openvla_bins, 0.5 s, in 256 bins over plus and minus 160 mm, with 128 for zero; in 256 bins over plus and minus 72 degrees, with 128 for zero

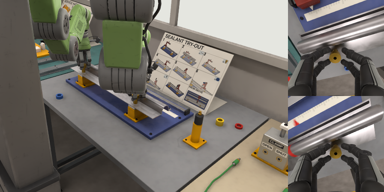R -35 -4 1163, -5 87 49, 36 47 -81, 26, tips 19 -21 146, 18 21 146, -18 21 147, -18 -22 146. L -307 -158 1409, -5 87 49, 43 46 -78, 27, tips 18 22 147, 18 -21 147, -18 -22 147, -18 22 147. Base. Camera 693, 5 -87 -49

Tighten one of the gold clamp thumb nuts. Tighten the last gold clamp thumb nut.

128 128 128 128 134 131 23 128 134 128 128 123 128 128 121 128 128 133 128 127 128 129 127 134 131 17 128 121 128 128 135 128 128 134 128 128 121 128 128 128 128
